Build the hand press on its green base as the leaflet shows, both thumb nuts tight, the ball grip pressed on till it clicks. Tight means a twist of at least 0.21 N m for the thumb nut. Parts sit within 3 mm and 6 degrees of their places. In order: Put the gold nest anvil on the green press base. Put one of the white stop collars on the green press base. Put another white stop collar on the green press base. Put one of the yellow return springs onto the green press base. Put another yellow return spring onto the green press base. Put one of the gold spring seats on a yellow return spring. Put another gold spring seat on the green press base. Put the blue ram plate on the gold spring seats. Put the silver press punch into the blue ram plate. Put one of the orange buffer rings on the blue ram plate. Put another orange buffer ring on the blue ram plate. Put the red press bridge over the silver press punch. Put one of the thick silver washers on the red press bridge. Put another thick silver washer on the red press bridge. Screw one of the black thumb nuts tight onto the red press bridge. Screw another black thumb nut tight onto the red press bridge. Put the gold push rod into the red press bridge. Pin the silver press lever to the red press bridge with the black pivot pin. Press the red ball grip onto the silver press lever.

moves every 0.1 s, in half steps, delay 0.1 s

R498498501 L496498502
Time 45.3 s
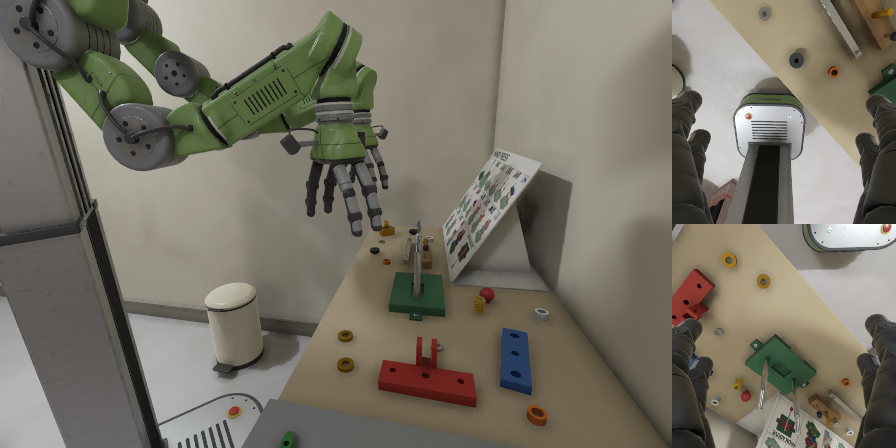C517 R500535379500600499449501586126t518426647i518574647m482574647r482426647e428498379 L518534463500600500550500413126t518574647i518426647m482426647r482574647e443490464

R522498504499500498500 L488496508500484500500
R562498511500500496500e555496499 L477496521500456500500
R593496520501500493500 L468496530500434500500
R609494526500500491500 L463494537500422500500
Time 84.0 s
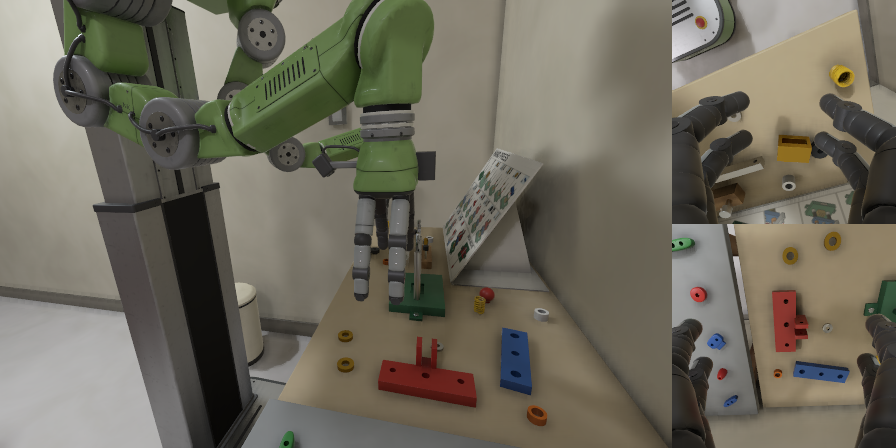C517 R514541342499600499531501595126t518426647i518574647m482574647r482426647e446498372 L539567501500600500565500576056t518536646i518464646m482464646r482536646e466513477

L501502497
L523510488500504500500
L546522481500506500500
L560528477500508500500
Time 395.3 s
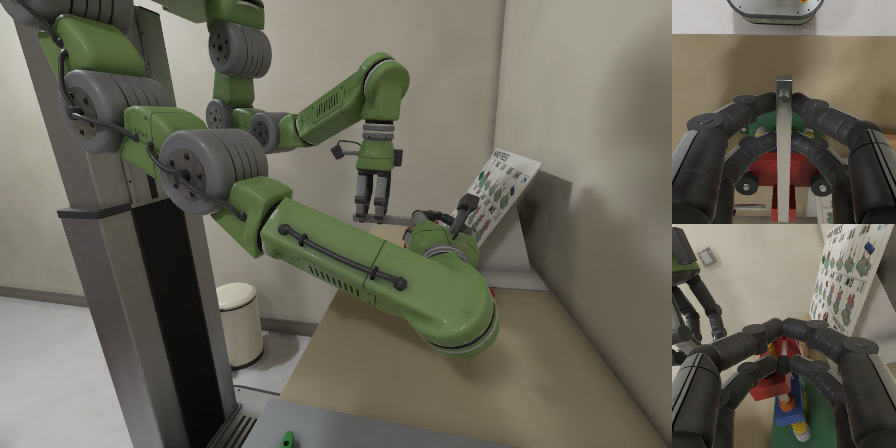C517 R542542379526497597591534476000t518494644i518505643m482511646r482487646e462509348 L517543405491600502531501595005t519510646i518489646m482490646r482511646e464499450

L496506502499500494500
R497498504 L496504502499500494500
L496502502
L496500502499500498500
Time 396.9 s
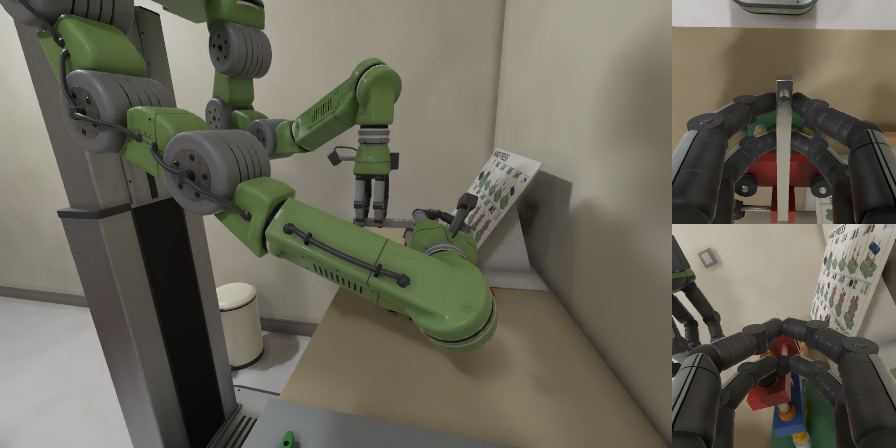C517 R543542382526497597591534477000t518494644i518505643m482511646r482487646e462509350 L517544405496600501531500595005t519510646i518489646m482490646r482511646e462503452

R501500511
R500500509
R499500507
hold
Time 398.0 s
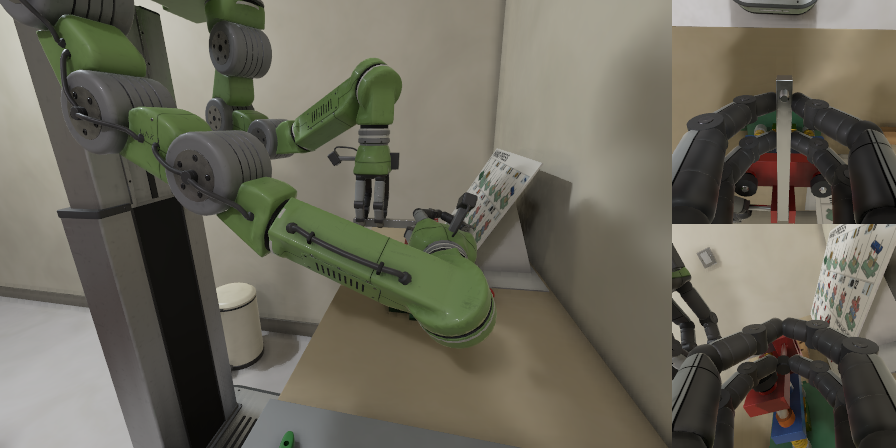C517 R543542384526497597591534477000t518494644i518505643m482511646r482487646e463510350 L517544405496600501531500595005t519510646i518489646m482490646r482511646e462503452

hold
hold
R498498505
R499498512
R501498515
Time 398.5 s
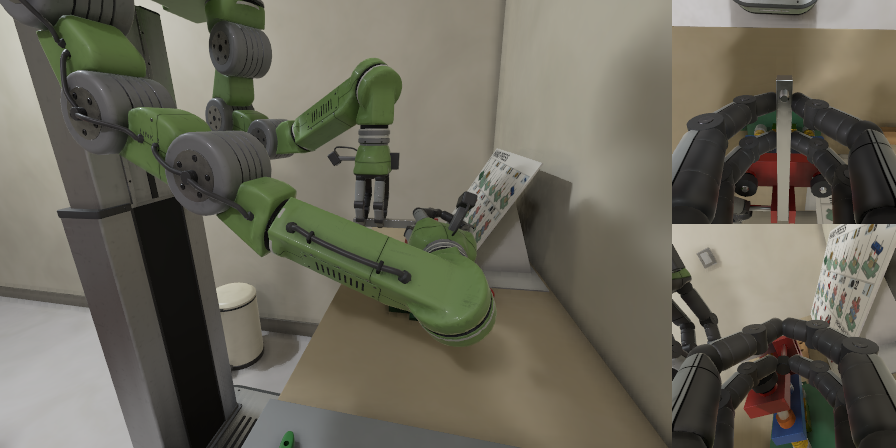C517 R543542384526497597591534477000t518494644i518505643m482511646r482487646e462510351 L517544405496600501531500595005t519510646i518489646m482490646r482511646e462503452

R502498517
R503498519
R502498521
R501498520 Li500539474
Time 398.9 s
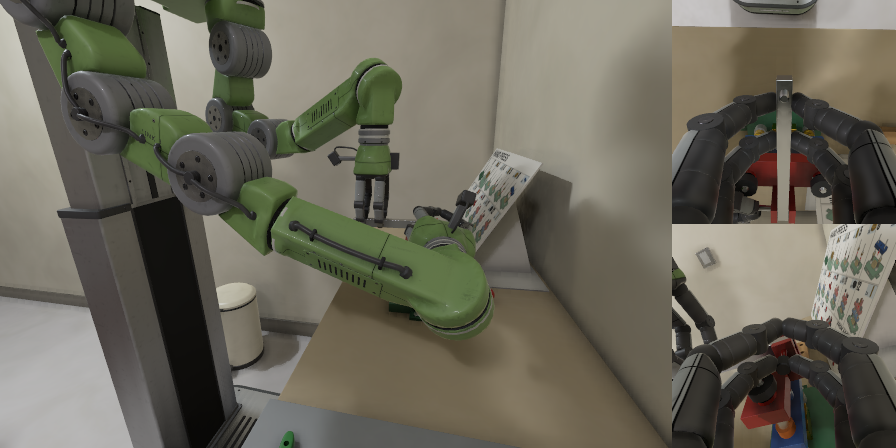C517 R544542387526497597591534477000t518494644i518505643m482511646r482487646e463510352 L517544405496600501531500595005t519510646i518489646m482490646r482511646e462503452

R502498517
R500498513
R498498510
hold
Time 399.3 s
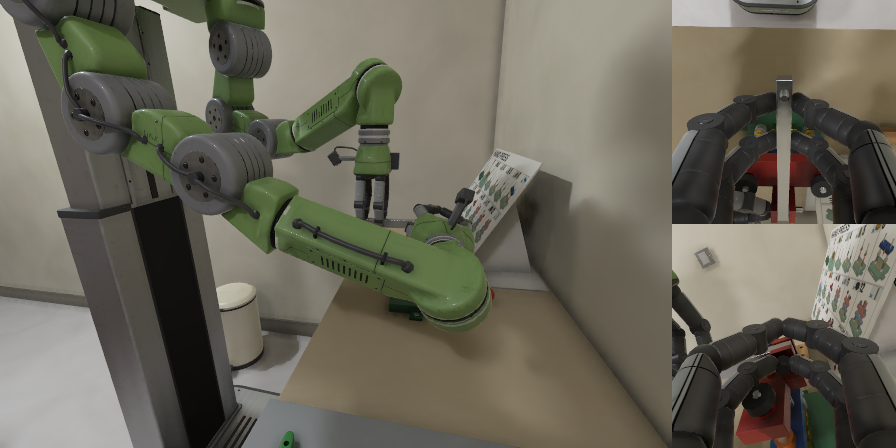C517 R545542390526497597591534477000t518494644i518505643m482511646r482487646e463510353 L517544405496600501531500595005t519510646i518489646m482490646r482511646e462503452

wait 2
Rt500504498i500493497m500485494r500516493
R498498505t500497500i500501500m500494497r500507497
Rt500490502i500510503m500504500r500498500
R496498502t500488502i500514503m500508501r500494500
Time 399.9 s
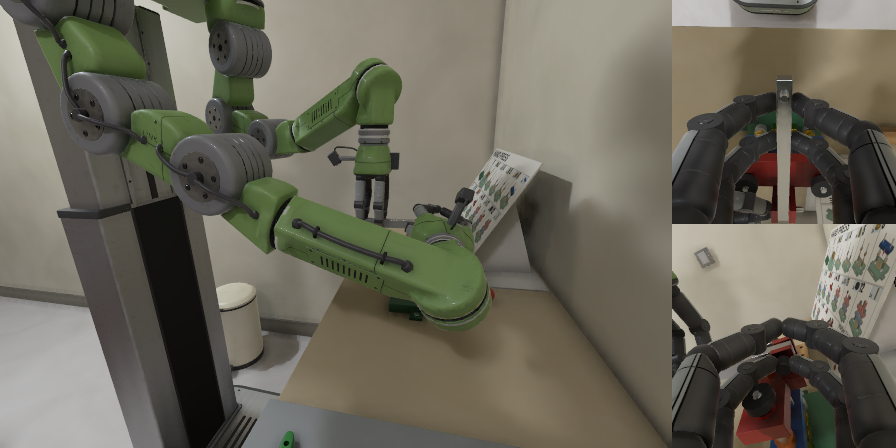C517 R545542390526497597591534476000t518492644i518506644m482511646r482486646e462510353 L517544405496600501530500595005t519510646i518489646m482490646r482511646e462503452

R494498487t500491502m500509501r500494500
R490498476m500508501
R492498479m500503501
hold
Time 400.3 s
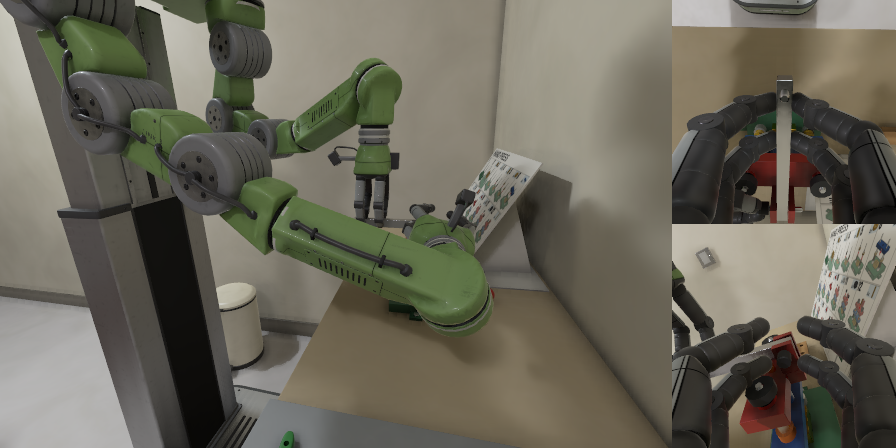C517 R544542387526497597591534477022t518481646i518519646m482520646r482481646e462510352 L517544406496600501531501595005t519510646i518489646m482490646r482511646e462503452

Rm500499500
Rt500502500i500498500m500497499r500502500
R497498499t500505500i500495500m500494499r500504500
Rm500495500
Rt500505500i500495500m500496500r500504500
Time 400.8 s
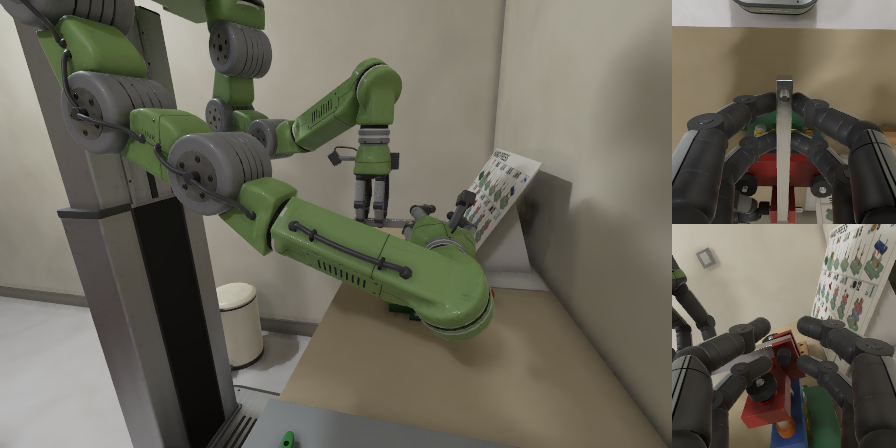C517 R544542386526497597591534477019t518483646i518518646m482518646r482482646e462510352 L517544406496600501531500595005t519510646i518489646m482490646r482511646e462503452

Rt500505500i500495500m500496500r500504500
Rt500505500i500495500m500496500r500504500
Rt500505500i500495500m500496500r500504500
Rt500505500i500495500m500496500r500504500
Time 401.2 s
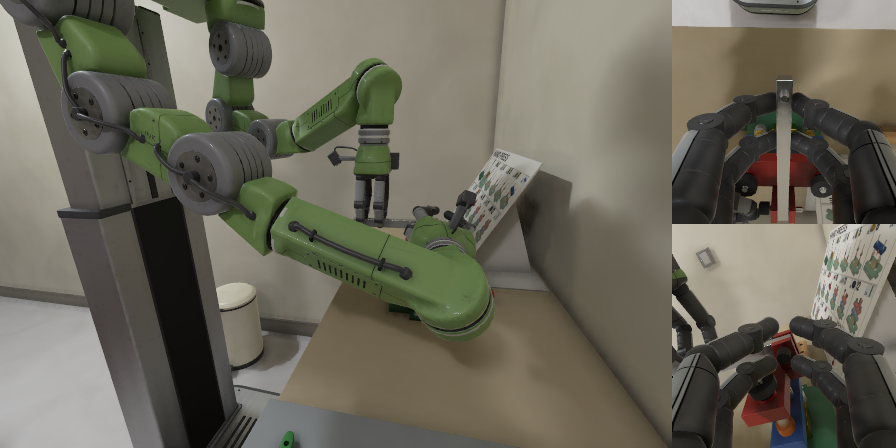C517 R544542386526497597591534477006t518490646i518512647m482513646r482487646e463510352 L517544405496600501531500595005t519510646i518489646m482490646r482511646e462503452

Rt500505500i500495500m500496500r500504500
Ri500495500m500496500r500504500
Rm500496500r500504500
Rm500496500r500504500
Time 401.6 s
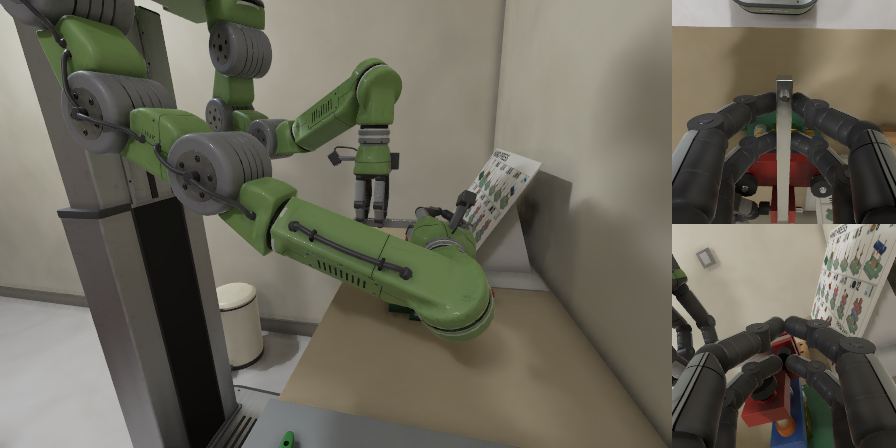C517 R544542386526497597591534477000t518494647i518508647m482508646r482491646e463510352 L517544405496600501531500595005t519510646i518489646m482490646r482511646e462503452

R496496500m500499500r500501500
Rt500507497i500491496m500494497r500506497
R496498502t500511495i500484493m500487494r500512494
R498500505t500514493i500479489m500482491r500517491
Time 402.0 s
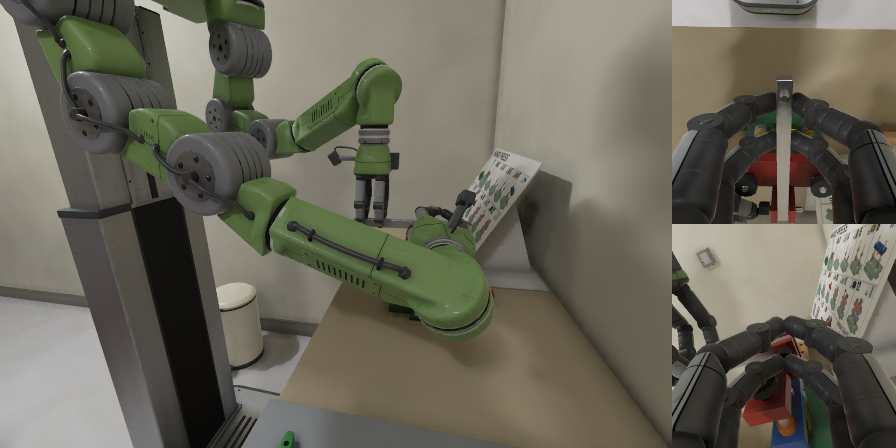C517 R544542386526497597591534477000t518495647i518507647m482506646r482493646e462510352 L517544405496600501531500595005t519510646i518489646m482490646r482511646e462503452

R500498509t500514493m500483491
R501498511
R501498511
R500498509
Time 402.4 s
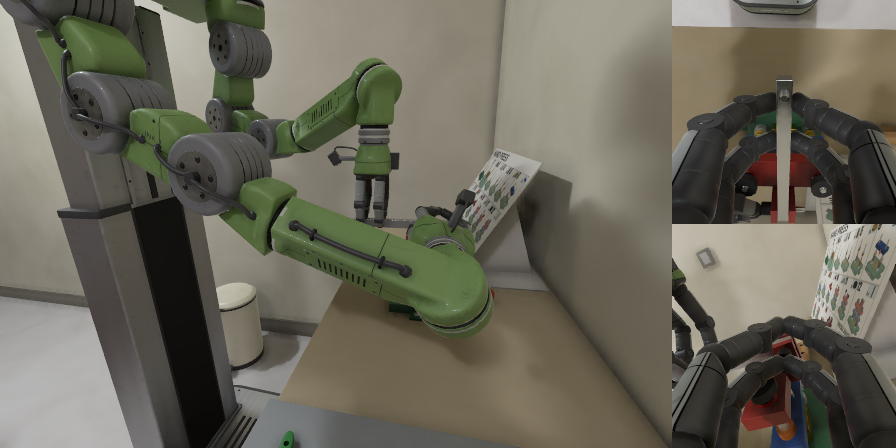C517 R544542387526497597591534477000t518496647i518506647m482504645r482494646e462510352 L517544405496600501531500595005t519510646i518489646m482490646r482511646e462503452

hold
R496498502
R495498494 Lt499474485m501534479r501463476
R495498494
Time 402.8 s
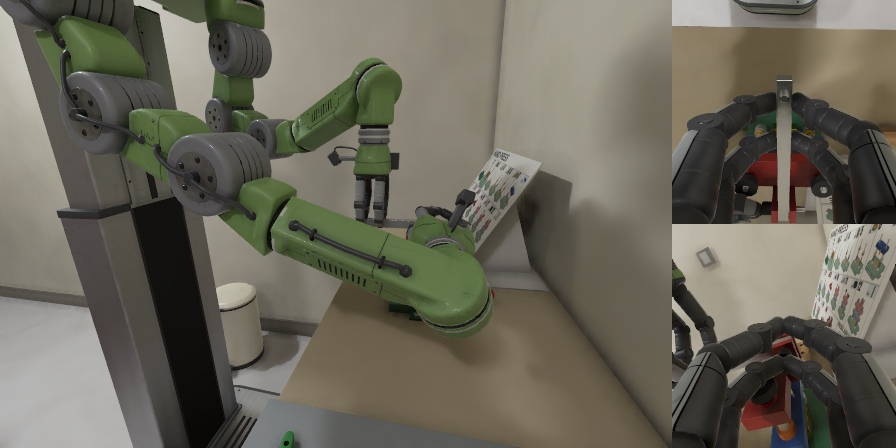C517 R544542387526497597591534477000t518496647i518506647m482504645r482494646e462510352 L517544405496600501530500595005t519510646i518489646m482490646r482511646e462503452

hold
hold
R497498499
R497494499499500498500
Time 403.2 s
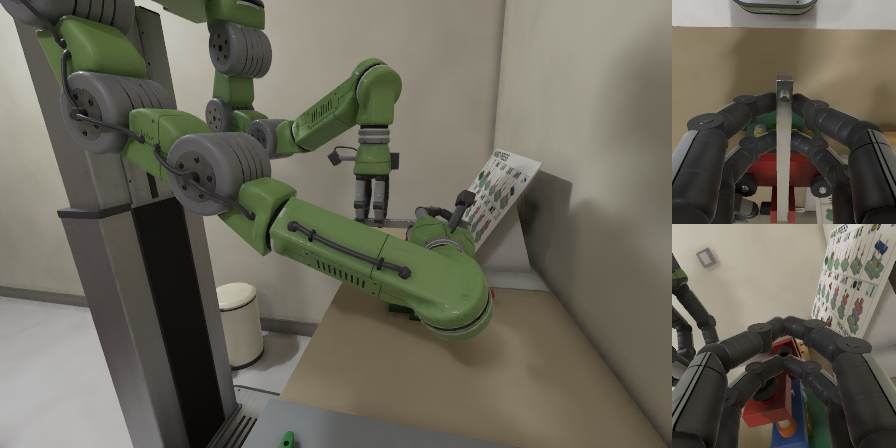C517 R544542386526497597591534477000t518496647i518506647m482504645r482494646e462510352 L517544405496600501531500595005t518510646i518489646m482490646r482511646e462503452

R500470500496496488500 L496502502498500496500
R503450501493488477500 L496504502499500494500
R513456503482474464500 L496506502499500494500
R521478503469462453500 L496506502497500495500t500480489i500531481m500527485r500471483
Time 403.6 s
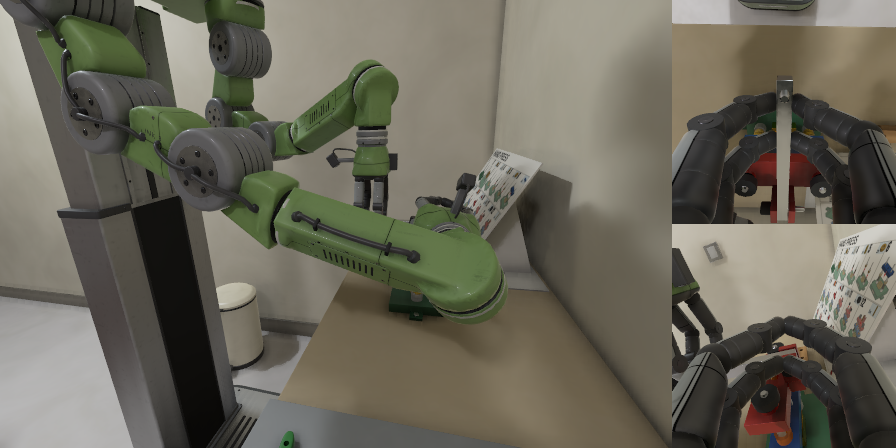C517 R544536386520498598595523481000t518496647i518506647m482504645r482494646e463509351 L517545406498600501530500595005t518510646i518489646m482490646r482511646e461504452

R527494504462460447500 Lt500493497i500512495m500510496r500489496
R524500508457462446500t500513493m500485492 Lt500501500i500499500m500499500r500501500
R522502509450464449500t500504497i500490494m500494496r500507496 L496496502t500501500m500499500
R524500508443466453500t500488499i500509498m500511500r500490500 L497488504499500498500t500501500i500499500m500499500r500501500
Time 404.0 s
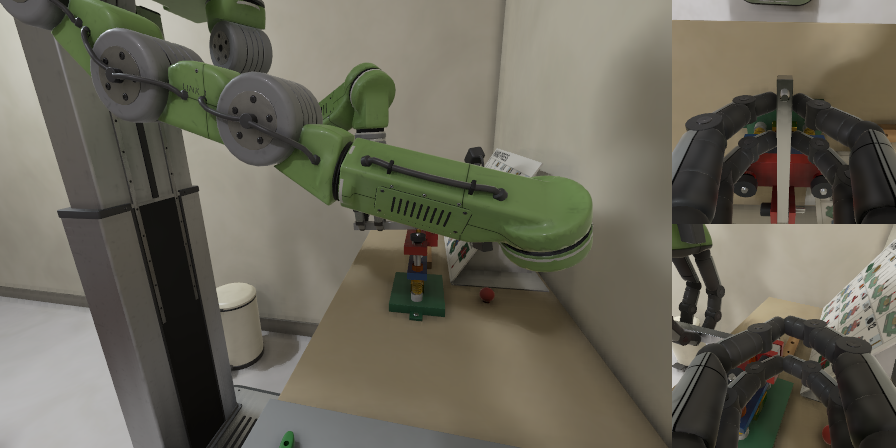C517 R550536387494526596598481511000t518495647i518506647m482505646r482494646e483494349 L517546405500600499530501595010t518513647i518487647m482488646r482513647e460505453

R527504509437468460500t500478500i500522500m500523501r500479501 L501464506495500494500t500502500i500499500m500498500r500501500
R530508510436468465500t500479501i500523501m500523502r500478502 L512438514487500488500t500505500i500494500m500495500r500505500
R532510511434468466500t500486500m500516501 L538434539488500481500t500508500i500492500m500492500r500508500
R532512511434468466500t500495500r500493500 L564446564494500479500t500506500r500506500
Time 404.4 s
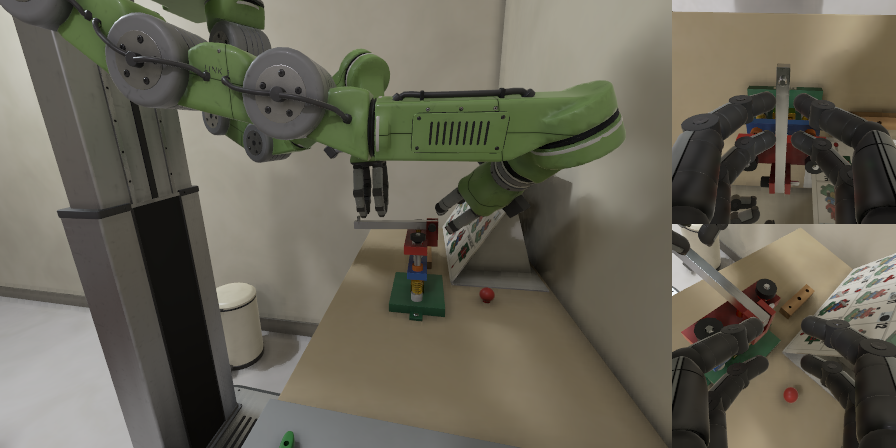C517 R555539388487562577586469540035t518474647i518525647m482525647r482475647e487489354 L519537407506600494531504595016t518516647i518484647m482484646r482516647e459504455

R528516511436468465500 L578452575499500480500m500496500
R522518509437466464500 L583450572501500484500
R518520509439462463500e494518537 L586450569501498484500e544490498
R513522507442456464500 L586452569501498484500
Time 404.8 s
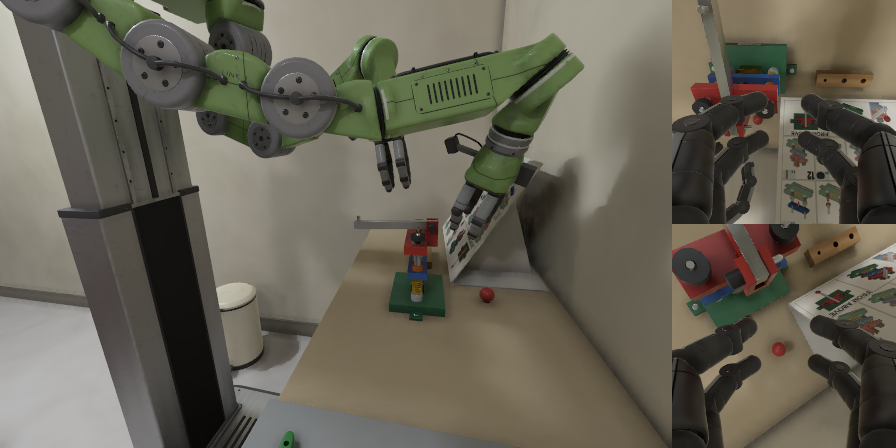C517 R561544388492592539565475572042t518471647i518529647m482529646r482471647e488490366 L536527422519598492531502595026t518521647i518479647m482479646r482520647e461502457

R508524507447450466500 L575456565504500494500
R504526507453446468500e470556547 L558464558506500504500
R504526504461442471500 L533476535504500504500
R504530503470438475500
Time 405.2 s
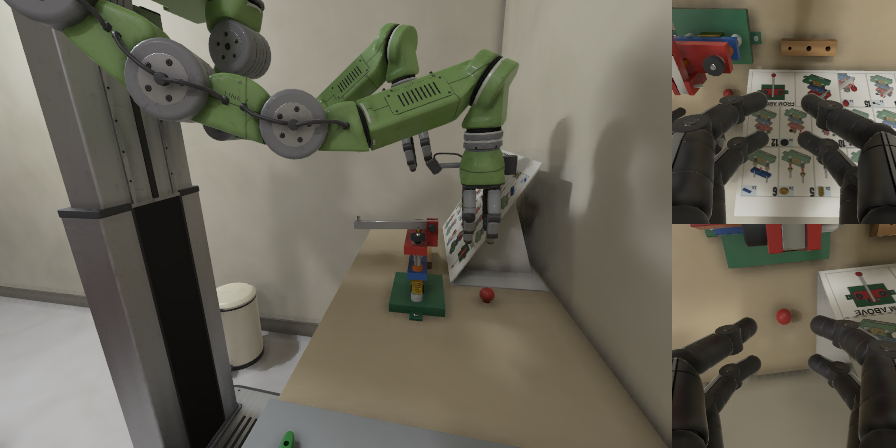C517 R564549388508600504529494595042t518471647i518529647m482529646r482471646e484497377 L550519435521598494531500595026t518521647i518479647m482479646r482520647e472497457

R504532498482432482500
R504542496492430493500
R504568491501438493500
R504588491506450490500
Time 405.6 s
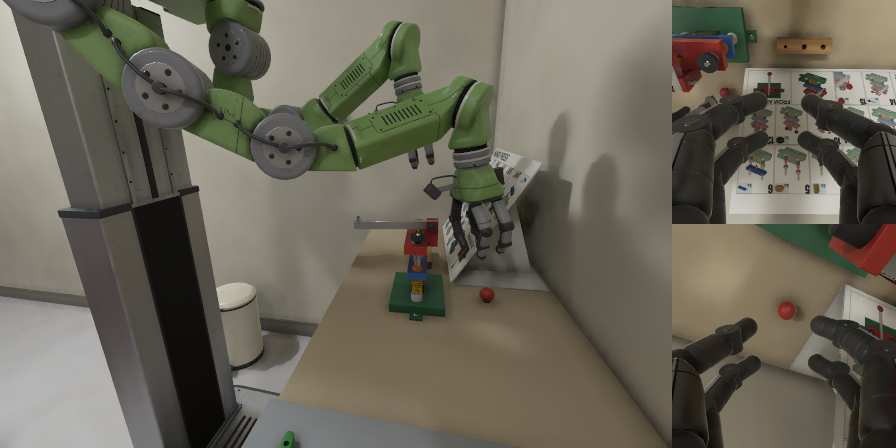C517 R566556388517598499482504598042t518471647i518529647m482529646r482471646e479505379 L551519435521598494531499595026t518521647i518479647m482479646r482520647e473495457

R496592493508466489500
R496570497508480489500
R496540500
R496514500503498496500
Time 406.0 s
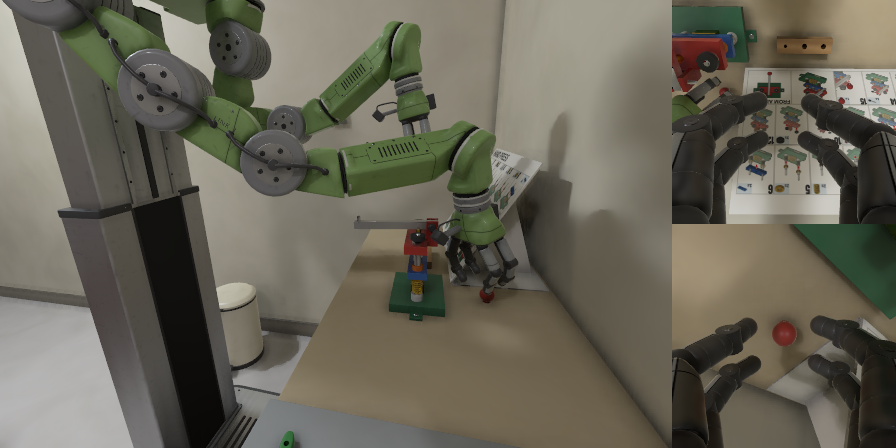C517 R567573387523597508461501592042t518471647i518529647m482529646r482471646e475510376 L551519435521598494531499595026t518521647i518479647m482479646r482520647e473495457

hold
hold
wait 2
R496498497
R498498496
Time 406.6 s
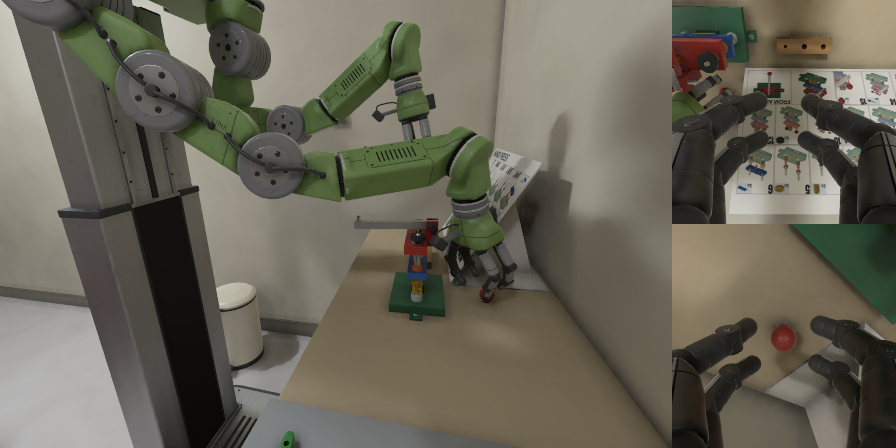C517 R567574387523597509461501592042t518471647i518529647m482529646r482471646e474511375 L551519435521598494531499595026t518521647i518479647m482479646r482520647e473495457

hold
hold
hold
R496522502
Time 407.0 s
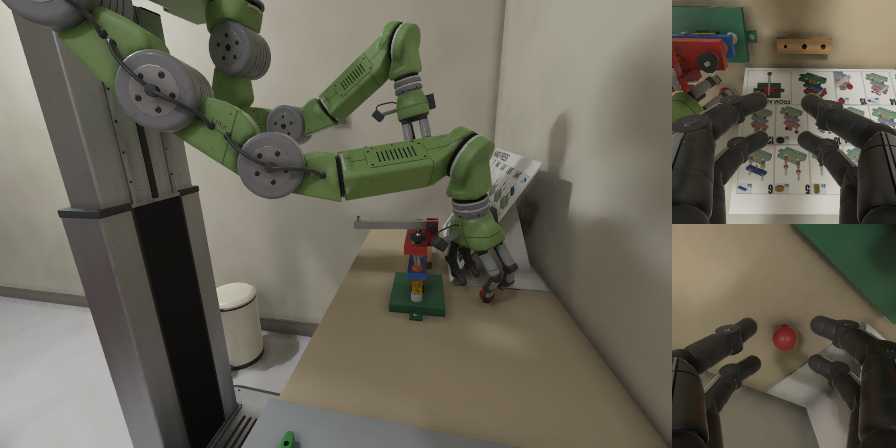C517 R567574387523597509461501592042t518471647i518529647m482529646r482471646e475511375 L551519435521598494531499595026t518521647i518479647m482479646r482520647e473495457

R497542504
R495542503
R498522501
R496510500
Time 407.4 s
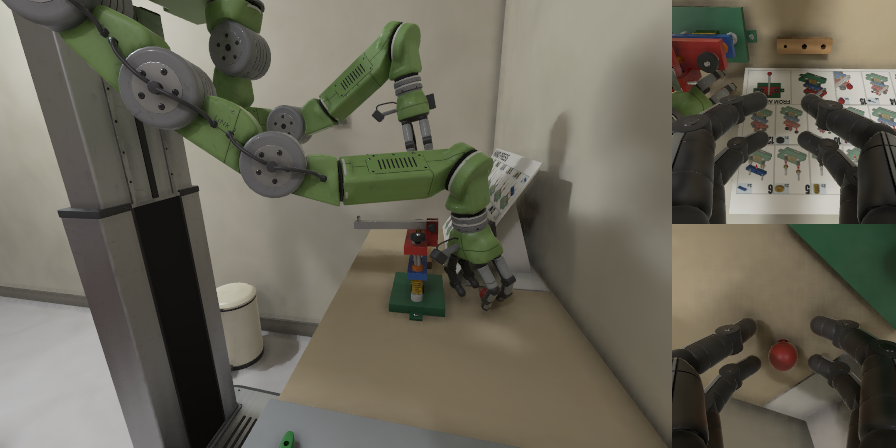C517 R567581387523597509461501592042t518471647i518529647m482529646r482471646e475510375 L551519435521598494531499595026t518521647i518479647m482479646r482520647e473495457

R497502499
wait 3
R497502499
Rt500503500i500497500m500497500r500503500
R499502498t500508500i500492500m500492500r500508500
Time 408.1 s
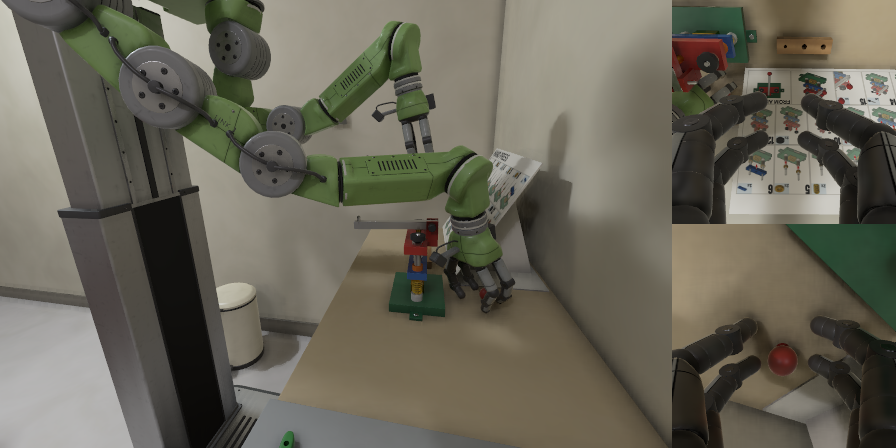C517 R567582387523597509461501592042t518471647i518529646m482529646r482471646e475510375 L551519435521598494531499595026t518521647i518479647m482479646r482520647e473495457

R498504496t500512500i500488500m500488500r500512500
Rt500505500i500488500m500490500r500510500
Rt500505500i500495500m500495500r500505500
Rt500501500m500499500r500501500
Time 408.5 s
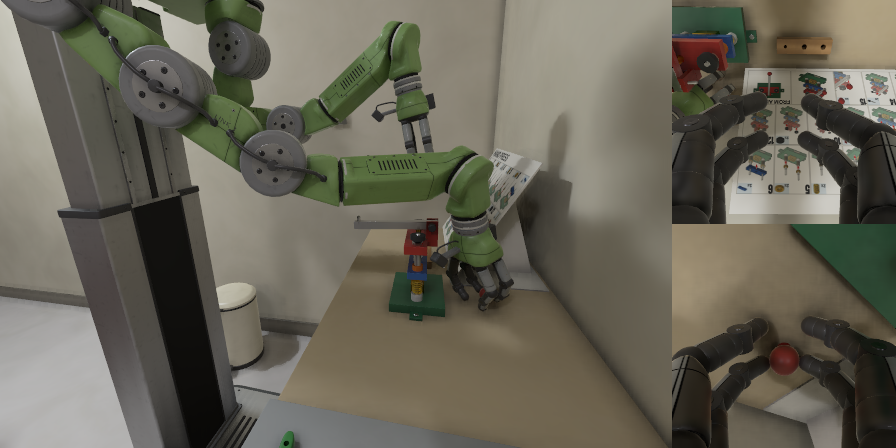C517 R567582387523597509461501592023t518481647i518520646m482520647r482480647e476510375 L551519435521598494531499595026t518521647i518479647m482479646r482520647e473495457

Rt500507498i500493498m500490497r500509497
Rt500512496i500484494m500482493r500518493
Rt500515493i500479490m500476489r500524489
Rt500509496i500486494m500478491r500522491
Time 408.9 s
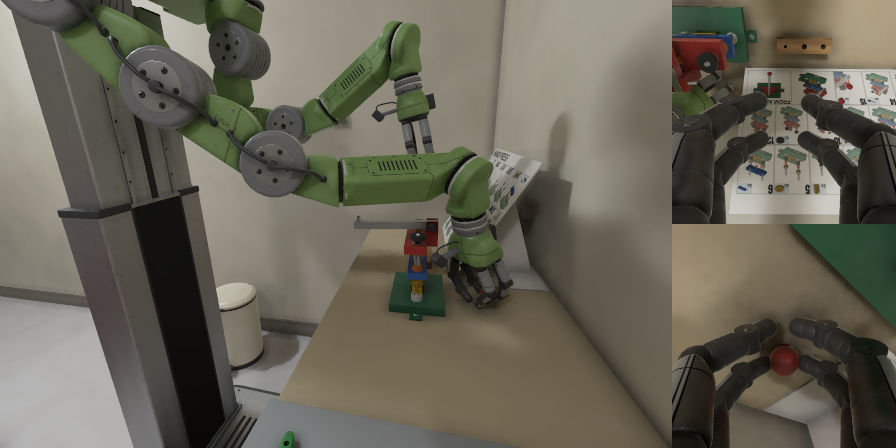C517 R567582387524597509461501592002t518490644i518508643m482519646r482482646e475510375 L551519435521598494531499595026t518521647i518479647m482479646r482520647e473495457

Rt500492503i500511505m500497500r500502500
R496496500t500491504m500497501r500503501
R496478500
R496456502m500495500r500505500
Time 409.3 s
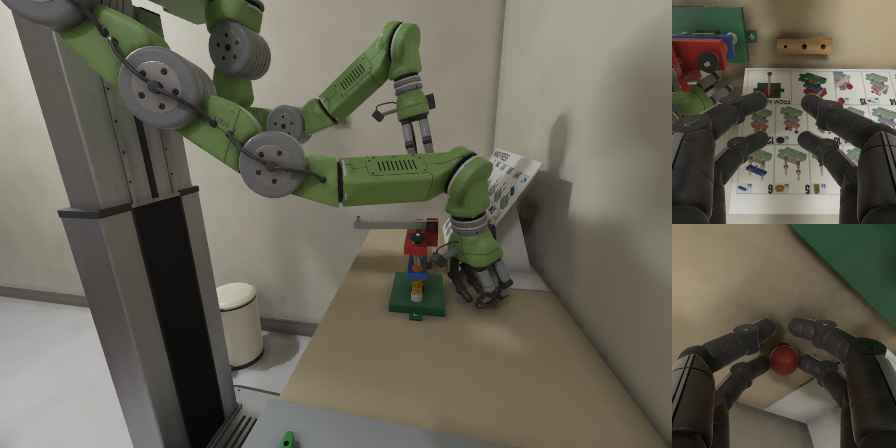C517 R567581387523597509461501592012t518485646i518513646m482519647r482480647e475511375 L551519435521598494531499595026t518521647i518479647m482479646r482520647e473495457

R498440501m500494499r500506499
R496432502m500494498
R496418500500502500500m500493498r500507498
R497400499m500493497r500508497
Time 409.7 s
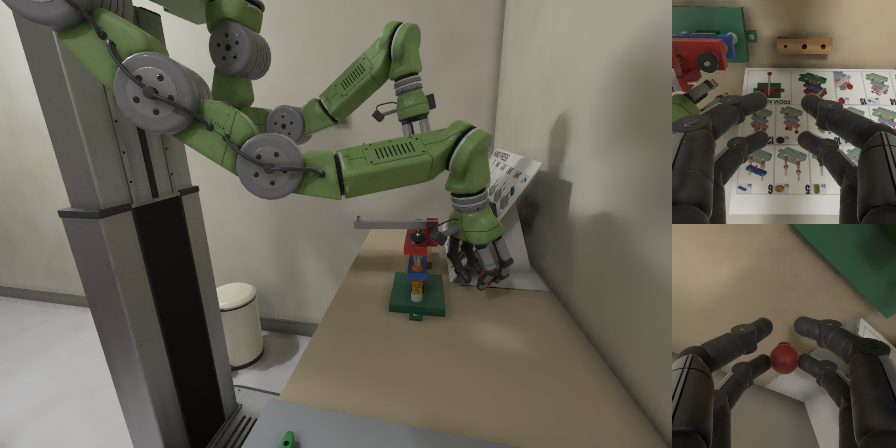C517 R566569387524597509461501592016t518484646i518516646m482519648r482481648e474511375 L551519435521598494531499595026t518521647i518479647m482479646r482520647e473495457

R498386501501504502500m500492497
R499380503501506502500r500509497
R486382507501510502500m500491497r500509497
R466394513500514500500
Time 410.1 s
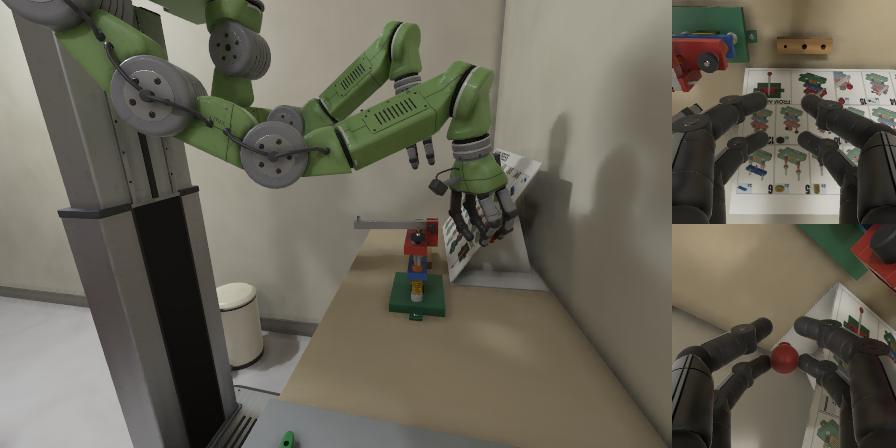C517 R566547388524597508465501594016t518484646i518516646m482519648r482481648e476507376 L551519435521598494531499595026t518521647i518479647m482479646r482520647e473495457

R432420525500522500500m500490496r500510496
R403448535499528503500
R386478541500532504500m500489496r500511496
R386494544501534502500
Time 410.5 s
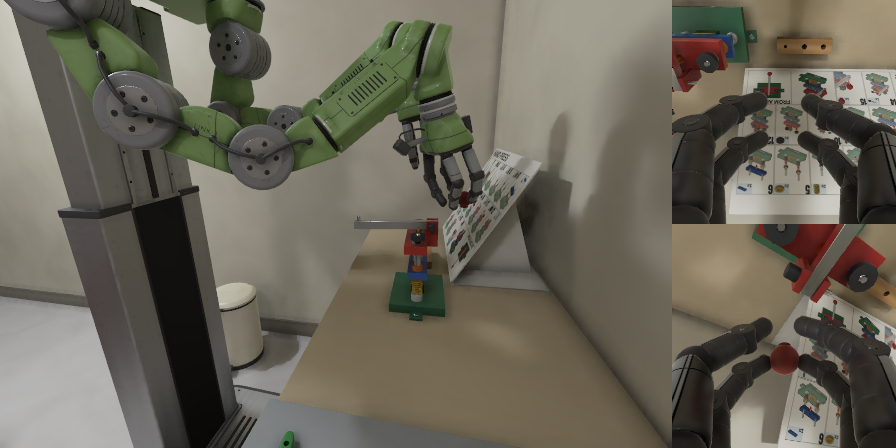C517 R551532393526596504481501598016t518484646i518516646m482519647r482481647e470508379 L551519435521598494531499595026t518521647i518479647m482479646r482520647e473495457

R387504543501534502500m500488496r500512496e420528518
R388502540501534502500
R388500540500534504500
R389498542500536504500m500487495r500513495
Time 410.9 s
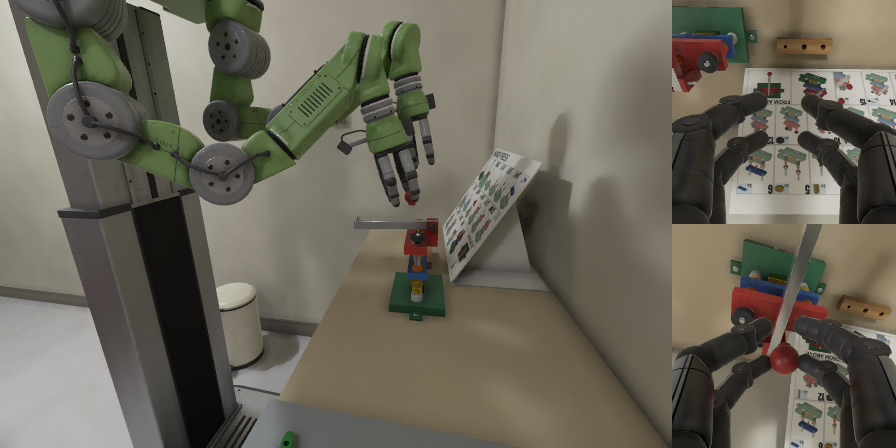C517 R529532402527596498505501600016t518484646i518516646m482519647r482481647e452514382 L551519435521598494531499595026t518521647i518479647m482479646r482520647e473495457

R393500540499534503500
R401506534501530502500m500486495r500514495
R430522522501520502500
R464534509502510504500m500485495r500515495
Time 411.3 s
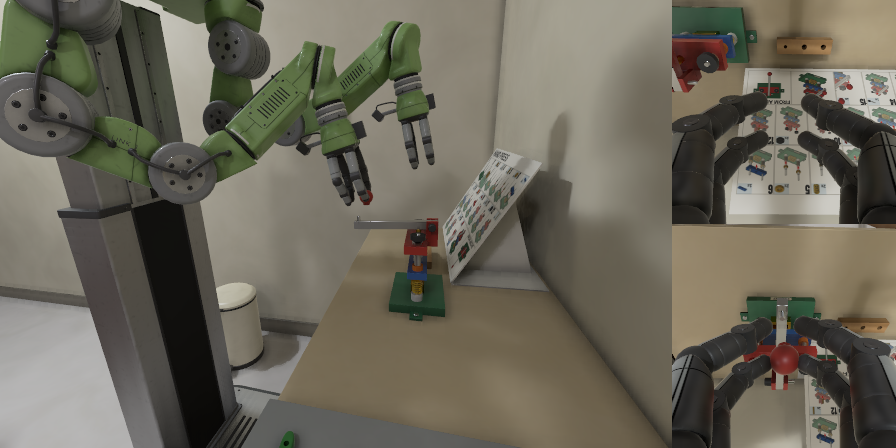C517 R508533409526596492526501596016t518484646i518516646m482518647r482482647e436513382 L551519435521598494531499595026t518521647i518479647m482479646r482520647e473495457

R487526502
R497510499
R497502499500500500500m500484494r500516494
hold
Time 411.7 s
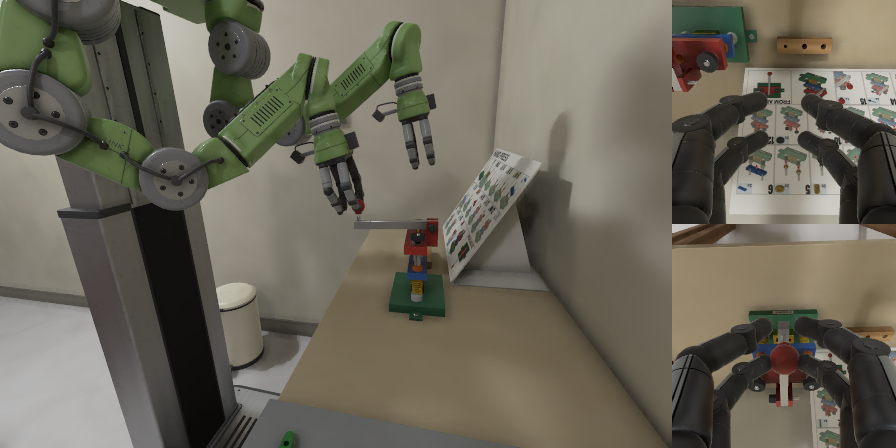C517 R506537409524597492529500596016t518484646i518516646m482518647r482482647e432514381 L551519435521598494531499595026t518521647i518479647m482479646r482520647e474495457

Rm500483494r500517494e484458490
hold
Rm500482494
Rr500518493
hold
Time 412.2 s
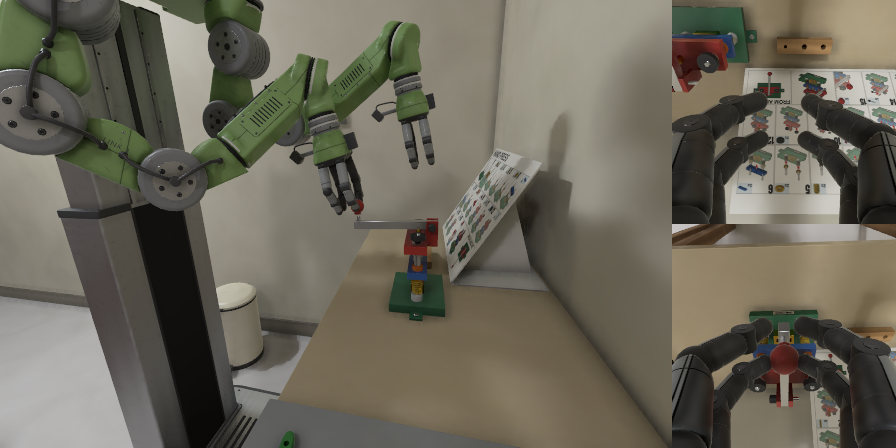C517 R506537409524597492529501596016t518484646i518516646m482518647r482482647e432515381 L551519435521598494531499595026t518521647i518479647m482479646r482520647e473495457

R499500498499500498500m500481493
R501502497r500519493
R501504497e497500499
R499504498m500480492r500520492e497498499
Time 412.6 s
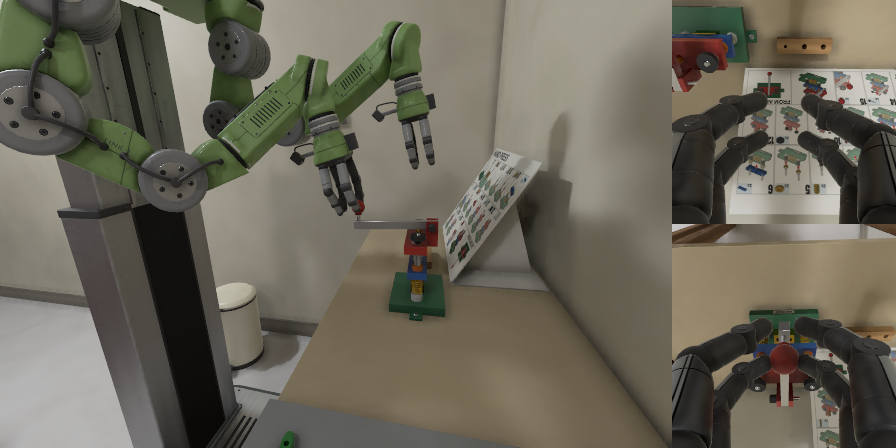C517 R506537409525597492529501596016t518484646i518516646m482518647r482482647e432515381 L551519435521598494531499595026t518521647i518479647m482479646r482520647e473495457

Re497498499
hold
Rr500521492
R497500499m500479491
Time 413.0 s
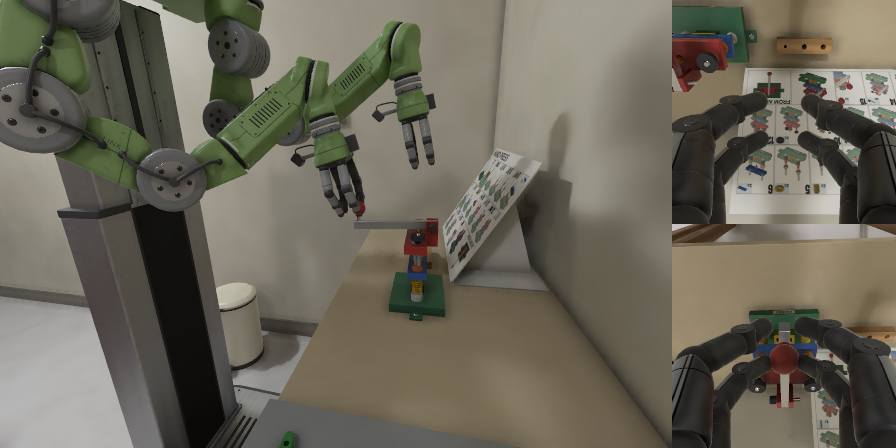C517 R506538409525597492529501596016t518484646i518516646m482518647r482482647e432515380 L551519435521598494531499595026t518521647i518479647m482479646r482520647e473495457

hold
R497502499501500497500r500522491
Rm500478491
R497504499
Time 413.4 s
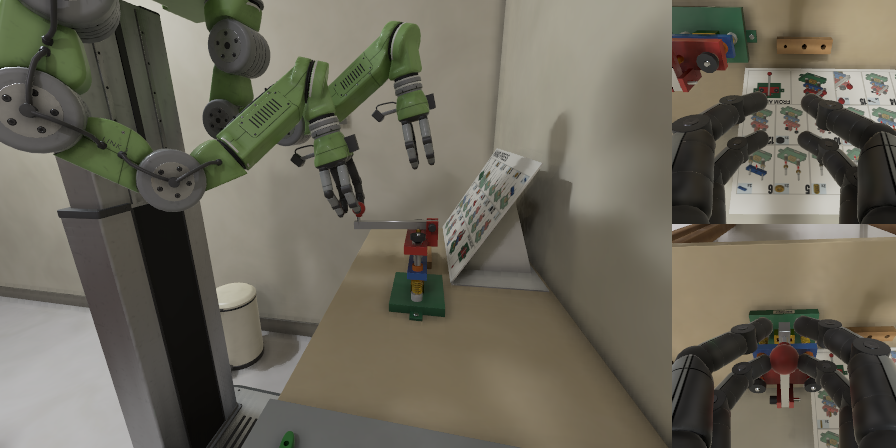C517 R506538409525596492529500596016t518484646i518516646m482518647r482482647e431515380 L551519435521598494531499595026t518521647i518479647m482479646r482520647e473495457

R497506499r500523491
R497508499
R498508501m500477490r500524490
R500504500
